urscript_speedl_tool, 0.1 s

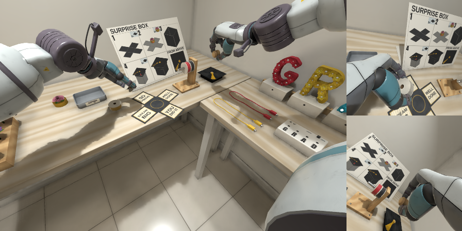R 183 232 630, -5 84 55, -48 -50 72, 9, tips 22 38 153, 24 79 154, 9 56 78. L -180 316 525, 68 71 20, 55 -32 -77, 38, tips 21 -27 153, 31 -85 155, 5 -86 155. Camera 434, 0 69 73, 100 0 0

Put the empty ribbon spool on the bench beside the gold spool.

speedl(in_tool([0.001, 0.000, 0.000, 0.00, 0.00, 0.00]), a=5) # right
rq_move(255) # right
set_thumb([0.000, 0.000, 0.000]) # right
set_index([0.000, 0.000, 0.000]) # right
set_middle([0.000, 0.000, 0.000]) # right
speedl(in_tool([-0.087, 0.005, -0.050, 0.15, -0.46, 0.32]), a=5) # left
rq_move(205) # left
set_thumb([0.000, 0.000, 0.000]) # left
set_index([0.000, 0.000, 0.000]) # left
set_middle([0.000, 0.000, 0.000]) # left
